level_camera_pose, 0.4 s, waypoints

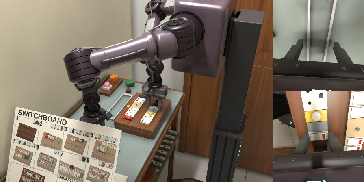R 77 853 1210, 0 100 0, -92 0 40, 44. L -188 879 1031, 1 100 0, -65 1 -76, 74. Base. Camera 935, -1 53 85, 100 1 0
R519713553500600500408500540044 L453720508501600500435501424074 B500500500

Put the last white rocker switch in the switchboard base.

R519714553501600500408501540034 L453720508501600500435500424074
